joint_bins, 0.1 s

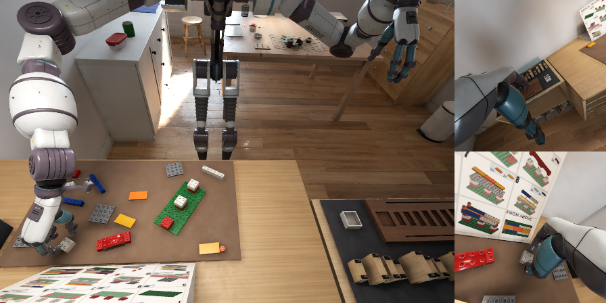R joints 90 48 -101 66 53 -45 68, 871 -483 53, 0 0 -100, 89 -46 0, 20, tips 21 30 153, 22 86 155, 9 54 93. L joints 8 59 44 127 70 -100 14, 455 544 411, 0 0 -100, -100 0 0, 119, tips 21 13 152, 30 -130 154, 6 -130 154. Torso joints 533. Base. Camera 1140 -51 748, -66 9 -74, 6 100 6

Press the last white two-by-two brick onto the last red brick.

128 128 128 128 128 128 128 42 128 128 128 128 128 128 128 128 128 128 128 128 128 128 128 128 255 128 128 128 128 128 128 128 128 128 128 128 128 128
